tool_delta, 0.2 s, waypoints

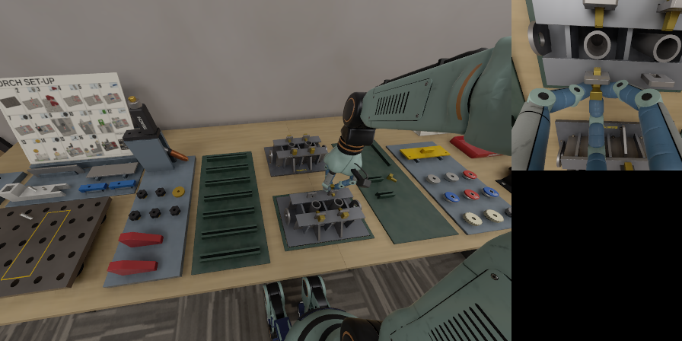R 241 447 314, 1 100 -7, -94 4 34, 8, tips 0 -15 145, 12 7 145, -7 4 143. Base. Camera 536, 0 77 64, 100 0 0

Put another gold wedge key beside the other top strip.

R500500500500500501492t500503498i497497498m501499499 B500500500
